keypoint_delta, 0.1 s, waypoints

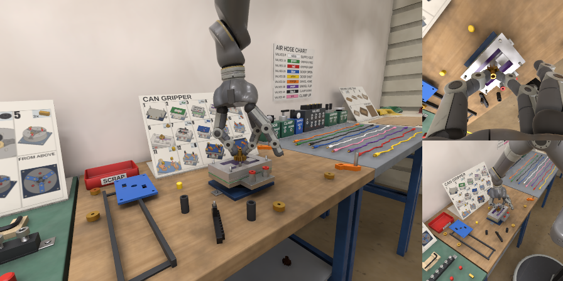R 68 134 495, 6 100 -1, 96 -6 -26, 7, tips 0 -15 176, 30 94 176, 0 15 178, -30 97 176. Base. Camera 241, -1 22 98, 100 6 0

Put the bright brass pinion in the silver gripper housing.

R500508500507500498493500502t500513494i500500500m500479490r500500500
